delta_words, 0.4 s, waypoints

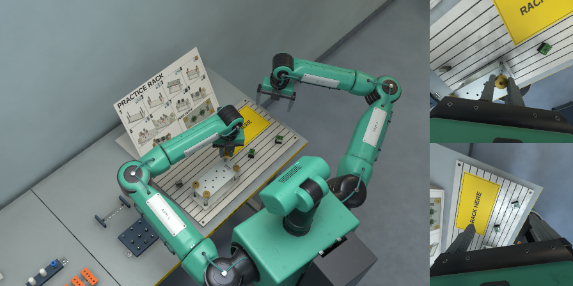R 284 1422 1173, -1 100 0, 97 1 -24, 110. L 106 1486 989, 0 100 0, 100 0 10, 24. Base. Camera 1616, 4 82 57, 100 -4 0

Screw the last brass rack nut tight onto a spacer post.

L down 25 near 1 tipaway 0 close 24 B500500500
